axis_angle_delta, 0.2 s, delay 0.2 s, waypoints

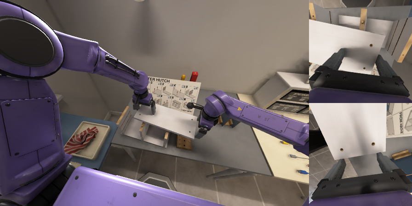R 422 -162 188, 0 2 -100, 99 -16 0, 94. L 470 143 197, -2 -11 -99, 16 98 -11, 94. Base. Head 12 50. Camera 126 16 694, 63 13 -77, 21 -98 0

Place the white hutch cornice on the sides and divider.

right position: 0.0 1.0 0.2; rotation: 0.91 -0.35 0.21 2.2; gripper: 9.4
left position: -0.5 -0.5 0.0; rotation: -0.94 0.06 0.35 1.5
base: 0.0 0.0 0.0
head: -1.0 -0.5
